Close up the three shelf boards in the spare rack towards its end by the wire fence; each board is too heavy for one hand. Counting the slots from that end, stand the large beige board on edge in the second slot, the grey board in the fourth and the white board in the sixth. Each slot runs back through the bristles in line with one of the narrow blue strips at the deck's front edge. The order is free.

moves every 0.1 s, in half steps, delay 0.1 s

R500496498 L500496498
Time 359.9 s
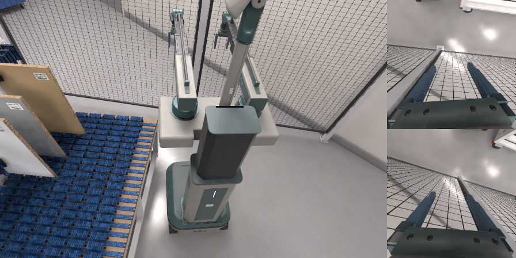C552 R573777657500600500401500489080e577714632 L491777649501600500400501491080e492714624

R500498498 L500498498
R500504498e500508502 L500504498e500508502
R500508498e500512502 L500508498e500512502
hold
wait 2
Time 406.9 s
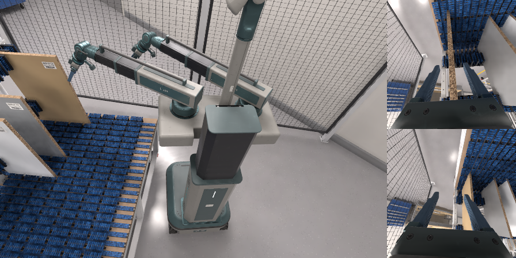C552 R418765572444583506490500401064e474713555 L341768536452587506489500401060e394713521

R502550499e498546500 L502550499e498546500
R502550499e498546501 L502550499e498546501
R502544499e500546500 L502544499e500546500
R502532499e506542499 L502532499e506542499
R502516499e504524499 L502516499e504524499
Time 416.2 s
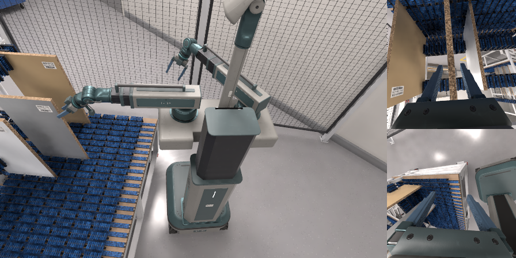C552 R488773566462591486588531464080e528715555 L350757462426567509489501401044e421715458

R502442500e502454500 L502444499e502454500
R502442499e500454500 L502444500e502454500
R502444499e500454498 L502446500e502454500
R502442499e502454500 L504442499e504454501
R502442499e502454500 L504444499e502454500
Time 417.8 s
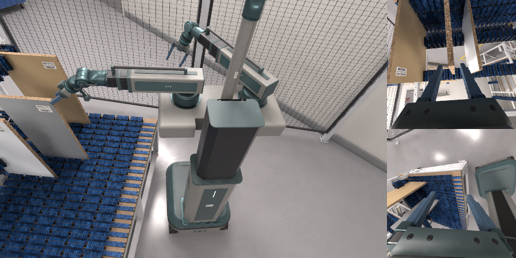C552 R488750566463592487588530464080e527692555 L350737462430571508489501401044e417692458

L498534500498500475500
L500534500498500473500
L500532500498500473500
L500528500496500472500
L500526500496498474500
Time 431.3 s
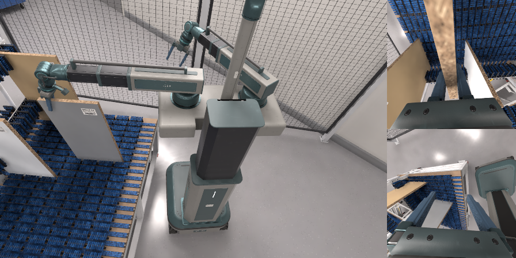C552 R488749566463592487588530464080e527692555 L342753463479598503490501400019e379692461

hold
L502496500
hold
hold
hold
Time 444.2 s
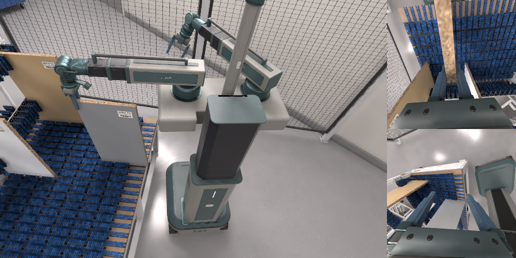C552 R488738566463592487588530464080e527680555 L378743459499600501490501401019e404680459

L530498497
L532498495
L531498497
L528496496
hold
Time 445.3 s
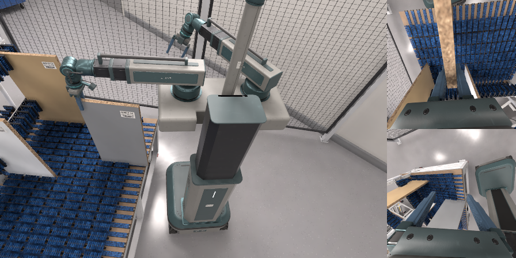C552 R488737566463592487588530464080e528679555 L384742458498600501490501401018e410679459

L504490499
R502496500
hold
hold
hold
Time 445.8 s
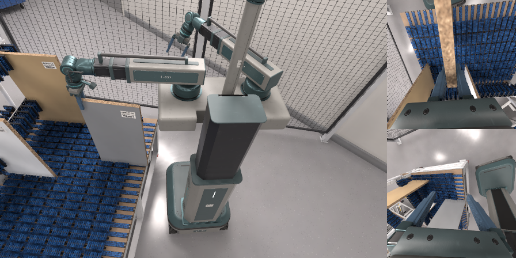C552 R488736566463592487588530464080e527679555 L384742458499600501490501401019e410679459

L508496500
L513496499
L515496497
L517498498
L517498498
hold
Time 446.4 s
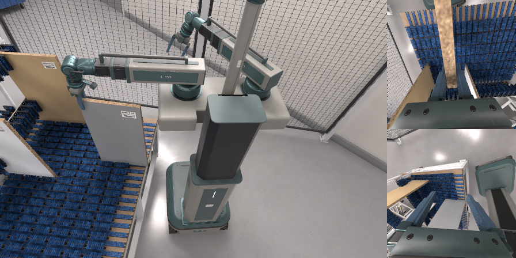C552 R488736566463592487588530464080e527678555 L385741458499600501490501401019e412678459

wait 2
R502496499 L511494498
R502490499 L511490498
R504488499 L511486498
R504490501
hold
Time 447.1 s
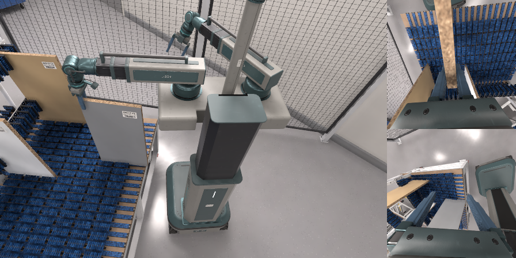C552 R488735566463592487588530464080e528677555 L387740458499600501490501401018e413677459

L502486500
R502496499
hold
hold
L508486500
L515486499
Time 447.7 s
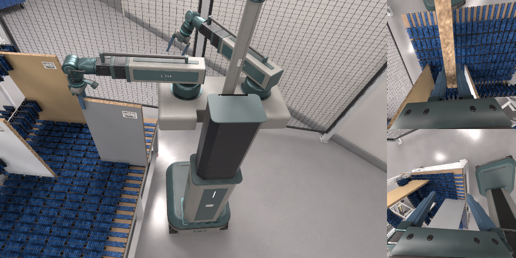C552 R488735566463592487588530464080e528677555 L387740458499600501490501401019e413677459

L519488498
L521488497
L519488496
hold
L513488499
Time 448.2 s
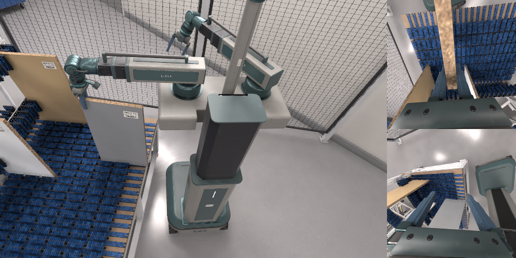C552 R488735566463592487588530464080e527677555 L388740458498600501490501401019e415677458

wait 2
R502492499 L513482499
R502488499e498490500 L513478499e508490500
R502484499e498488500 L513476499e508488500
Re500492500 Le502492500
R504498501 L504490499
hold
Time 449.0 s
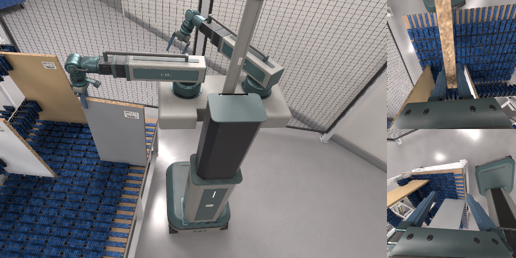C552 R488733566463592487588530464080e527675555 L390738458499600501490501401019e416675458

hold
hold
L508490502
L508490508498500500500
L509490514496500499500
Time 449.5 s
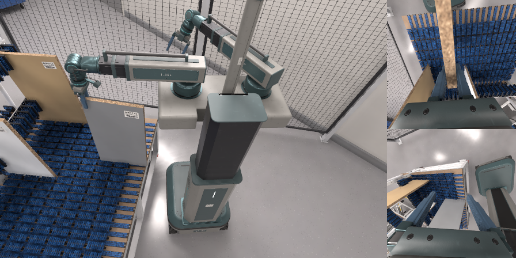C552 R488733566463592487588530464080e527675555 L390738459498600500490500401019e416675459

L509490523496500499500
L512490529494502501500
L514490536492502498500
L519488541490502498500
L523488544490502498500
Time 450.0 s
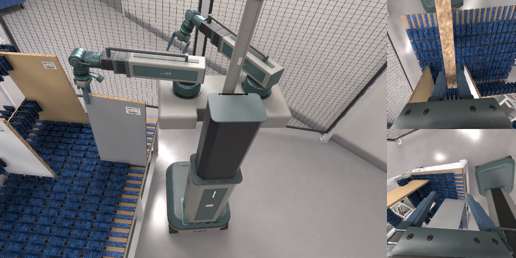C552 R488733566463592487588530464080e527675555 L391738467498600494490494401019e417675469

L527488545491502496500
L530488546489502495500
L535494545489502493500
R502498499 L539486546491502494500
L540486542492502492500
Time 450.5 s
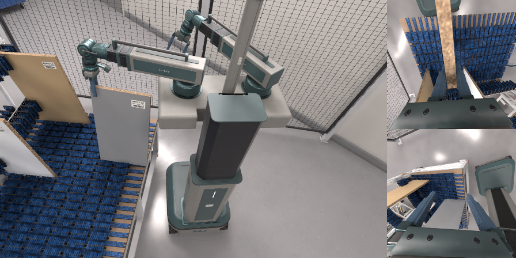C552 R488733566463592487588530464080e527675555 L398737479500599483490483402019e422675484

L539486536494502492500
L536486529496502493500
L533488524495502495500
L525488516497502495500
L517490508
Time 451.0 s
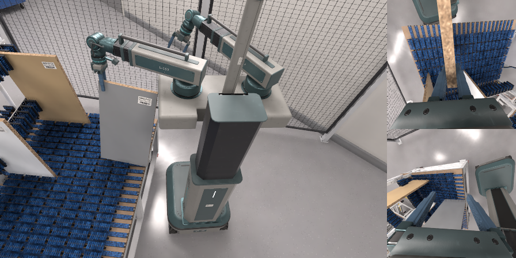C552 R488733566463592487588530464080e527675555 L405737487503597477489478403019e427675492

L511492505
hold
L504492499
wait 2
L506492499501500496500
L510492500
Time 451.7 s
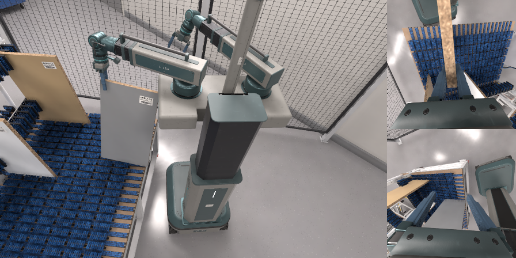C552 R488733566463592487588530464080e527675555 L406737487504597476488477403019e427675493

L514492503499500496500
L517490506499500494500
L523490507498498491500
L529488509498498489500
L534488512496498489500
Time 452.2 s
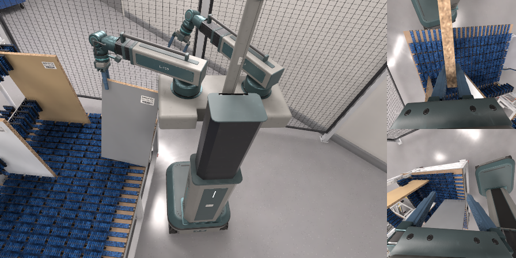C552 R488733566463592487588530464080e527675555 L410736489509596475488476404018e428675496

L538486513497498487500
L540486511497498487500
L543486510496496489500
L545486510496496489500
L545486510496498489500
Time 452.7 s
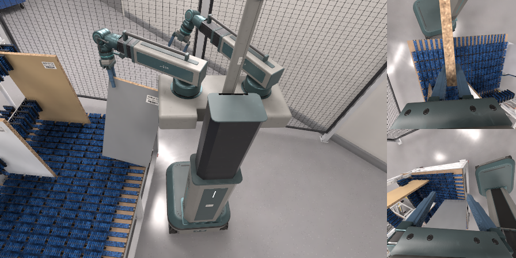C552 R488733566463592487588530464080e527675555 L419735492518594471488473405019e431675500

L539486509498498491500
L536488504498498491500
L526488502499498494500
L520490501
hold
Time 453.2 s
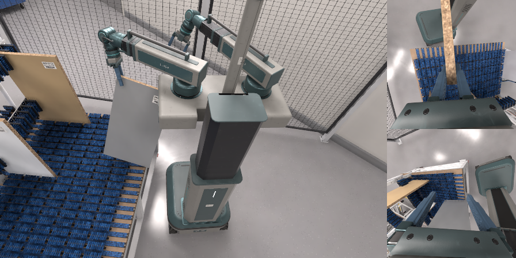C552 R488733566463592487588530464080e527675555 L427733494524592469487471405018e435675502

L506492499500500498500
hold
hold
L507492497500500498500
L509490496499500496500
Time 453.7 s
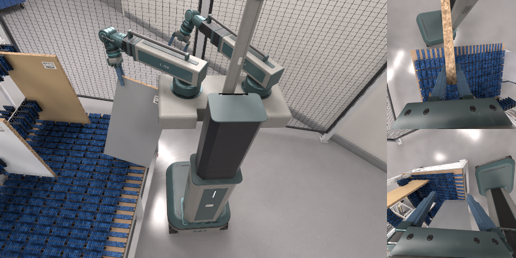C552 R488733566463592487588530464080e527675555 L428733494524592469487471405019e435675502

L515490497499502496500
L517490498499504496500
L519490498499506496500
L516490500499508496500
L514490501499510496500
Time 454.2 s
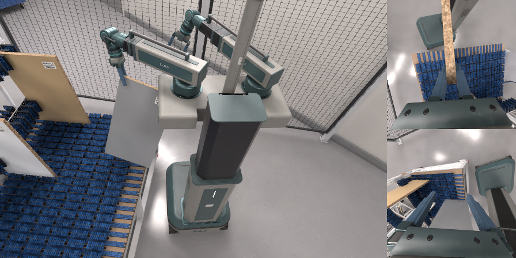C552 R488733566463592487588530464080e527675555 L431733494526591468482472406019e437675502

L512492503500510498500
L508492502500510500500
L500492502500510500500
L490494498500508500500
L484494496502506500500
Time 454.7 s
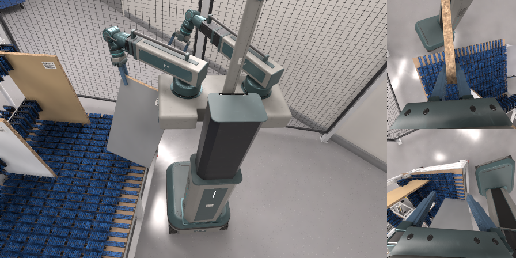C552 R488733566463592487588530464080e527675555 L432733495526591467474474407019e438675503

L485494494501506502500
L488496497501508502500
L490494500501510504500
L487494501500512502500
L485494501501514502500
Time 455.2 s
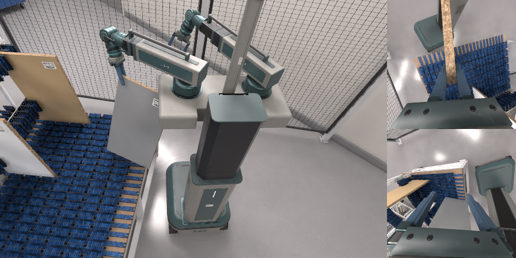C552 R488733566463592487588530464080e527675555 L428733494525591467468475408019e435675503

L485496501501516502500
L485496501501518502500
L484496500503518503500
L484496500503516503500
L484496500503516503500
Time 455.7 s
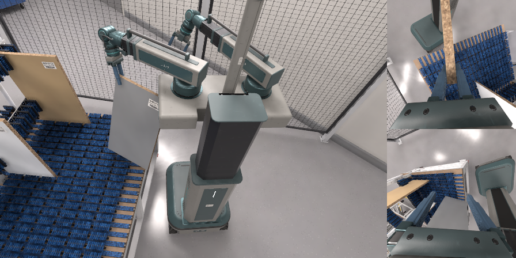C552 R488733566463592487588530464080e527675555 L424733495521592466457477413019e433675504

L484496500503516503500
L486496499503512503500
L492496498501508502500
hold
hold
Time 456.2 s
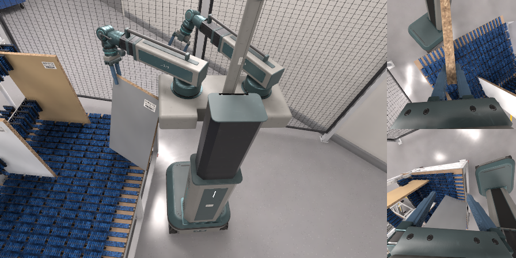C552 R488733566463592487588530464080e527675555 L421733496519592466450479416019e431675505

hold
L502494499
L500492500
L495492505
L490492508497502503500
L485492511
L483492512
L478492515
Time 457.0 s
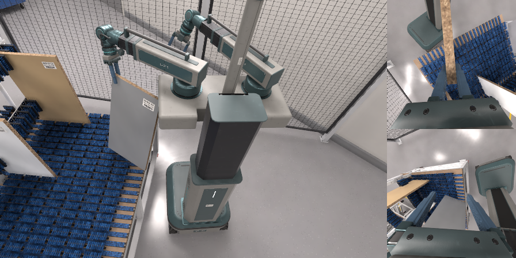C552 R488733566463592487588530464080e527675555 L419733497518592465450478416019e429675507

L476492517
L476494517
L476494517
L478494515502502499500
L478494515
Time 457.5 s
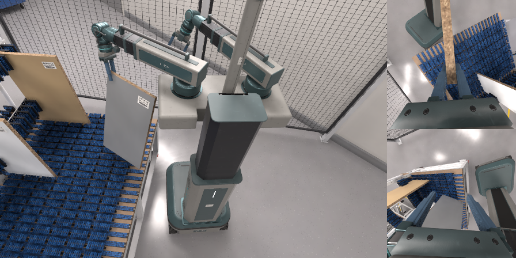C552 R488733566463592487588530464080e527675555 L412733502517592464450476417019e422675512

L475496519504504499500
L470496522506508499500
L470496522507512497500
L471496518507514496500
L474494515508514494500
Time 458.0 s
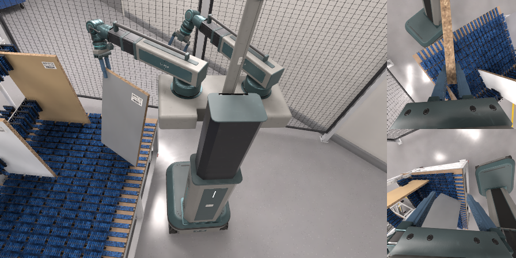C552 R488733566463592487588530464080e527675555 L404733507517592464443479420019e414675517

L475492511506512491500
L475492509506512491500
L474490506506512491500
L474490504507512489500
L472490504506512491500
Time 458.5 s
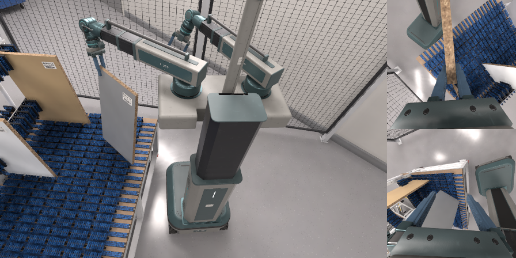C552 R488733566463592487588530464080e527675555 L397733509520592465432487428018e405675519

L474490506506512491500
L476490507506510493500
L478490505507510496500
L481492504507508496500
L483492502507506497500
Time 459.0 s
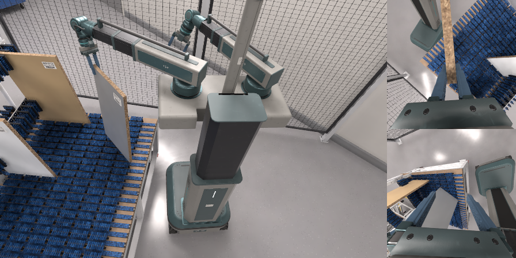C552 R488733566463592487588530464080e527675555 L390733511524591467424496435019e397675520

L487492503506504499500
L491492502506504499500
L496492501
hold
hold
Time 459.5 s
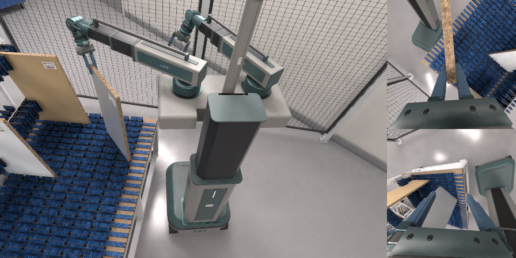C552 R488733566463592487588530464080e527675555 L387733511525592468421500438019e394675520

L495492505503500503500
L488494509505500503500
L486494517505500505500
L491494521505502505500
L504492526503508503500
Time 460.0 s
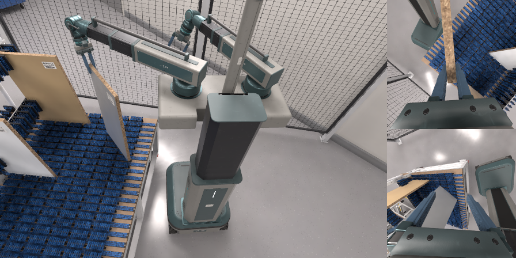C552 R488733566463592487588530464080e527675555 L384734515523592469421500439019e392675522

L518490527502514500500
L531488528500516500500
L539486526499518498500
L545484527497522497500
L549484526495524495500
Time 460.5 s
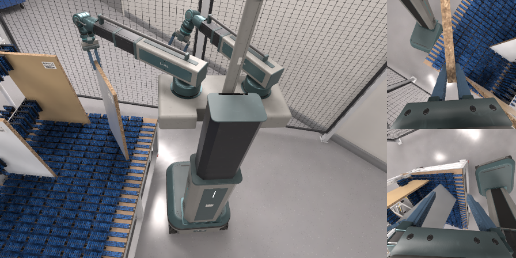C552 R488733566463592487588530464080e527675555 L391733522519592465412500452018e401675530

L550484524495524497500
L549484520495522497500
L549484518497522497500
L551484518497522497500
L553486520498522500500
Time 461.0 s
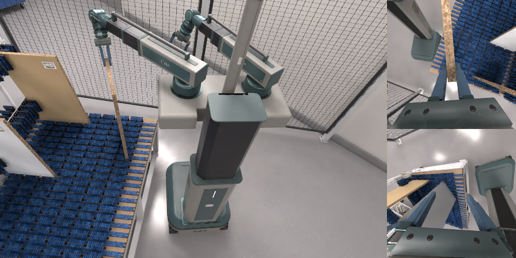C552 R488733566463592487588530464080e527675555 L404732527514589457404501472018e415675538

L550488524498522500500
L535490535500516500500
L518490547502510499500
L505492557503506497500
L499494559
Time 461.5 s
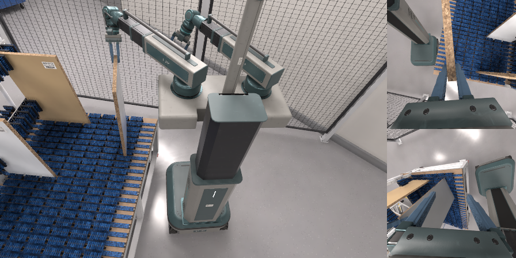C552 R488733566463592487588530464080e527675555 L411731537507588453401500485019e424675548

L496494561
L495496556
L495494556
L495494556505498497500
L497494559
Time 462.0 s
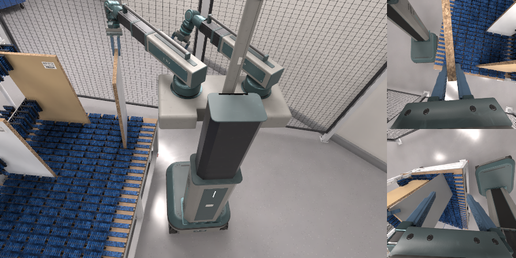C552 R488733566463592487588530464080e527675555 L409731552507588453401500486019e421675562

L497494559505498497500
L496496552
L496496544
L499496533505500497500
L500496525
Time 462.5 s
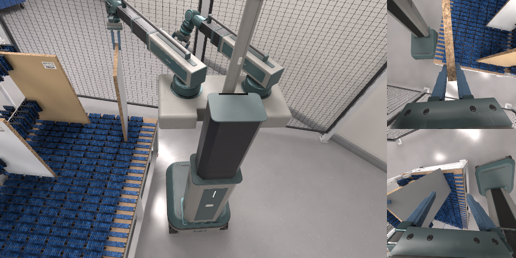C552 R488733566463592487588530464080e527675555 L407731565507589454401501486019e418675574

L502496517507498497500
L501498513507498497500
L502502511511500498500
L501504515513500497500
L502506517513500497500
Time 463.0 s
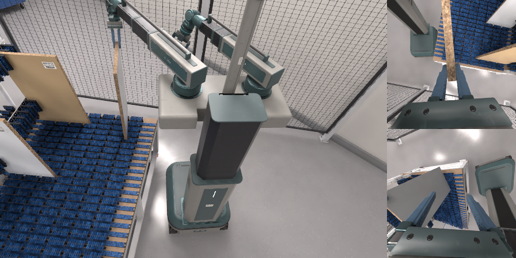C552 R488733566463592487588530464080e527675555 L407732568507590458401501485019e418675575

L500508518515500499500
L500508516515500499500
L497508512513498499500
L496508507511498496500
L499504504509500496500
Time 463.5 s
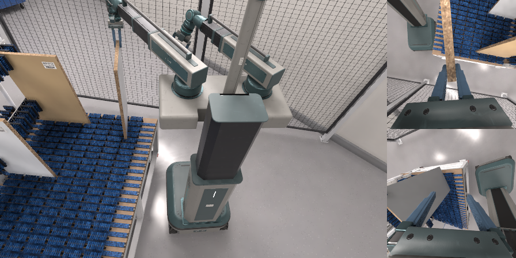C552 R488733566463592487588530464080e527675555 L406734573505594465401500485019e418675575

L504498501
L504496499
hold
hold
L504494499503498497500
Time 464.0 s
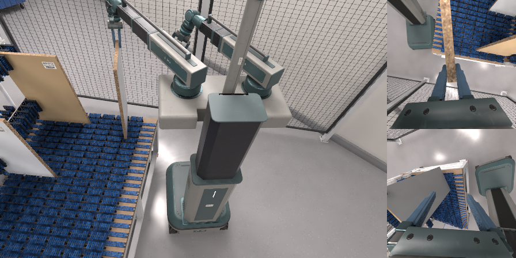C552 R488733566463592487588530464080e527675555 L406735573505594467401500486019e418675574

L504492499499498496500
L505490497497498495500
L505486495495500495500
L505486497495500495500
hold
L504490499
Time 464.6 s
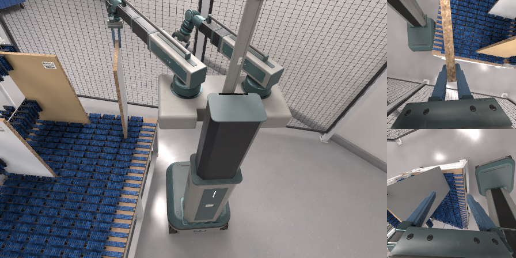C552 R488733566463592487588530464080e527675555 L406734573505593464401500486019e418675576

hold
hold
hold
L496490493497498495500
L489486485495498497500
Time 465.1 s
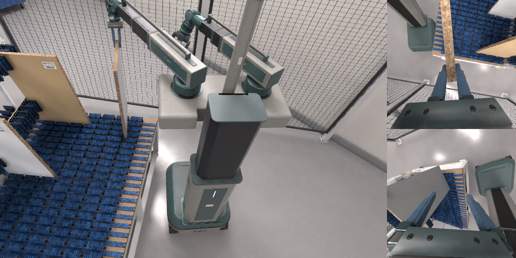C552 R488733566463592487588530464080e527675555 L405734572506593463401500486019e417675576

L492484482493498496500
L501482480490500498500
L505480481490500498500
L505480479488500497500
L501484486492498500500
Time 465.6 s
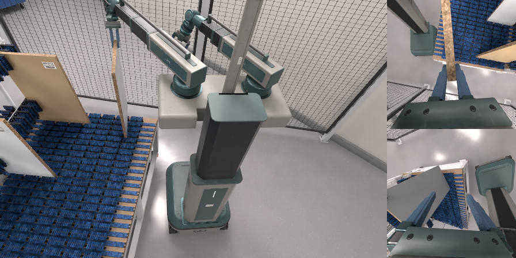C552 R488733566463592487588530464080e527675555 L404732568508589456401502486019e415675576

L497490493496496501500
L486492497500492502500
L476494498501488502500
L466496496503484503500
L460498495504484501500
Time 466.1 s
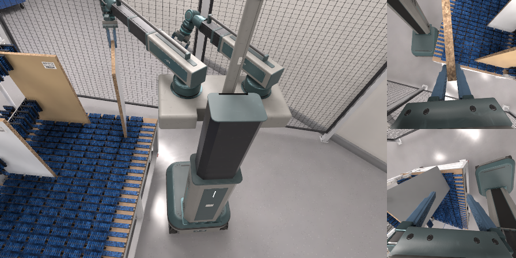C552 R488733566463592487588530464080e527675555 L399732567512589455403501477018e408675576

L453498491505480503500
L445498489505478503500
L440496484505474503500
L437496479505472505500
L438498473505472505500
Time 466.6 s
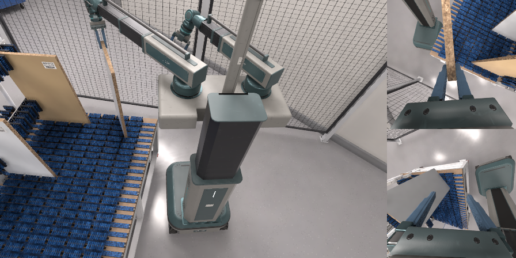C552 R488733566463592487588530464080e527675555 L384732564520590462410502456018e390675571

L437498469505472505500
L438498465505474505500
L439498463504474507500
L443498464506476510500
L447498465506478512500
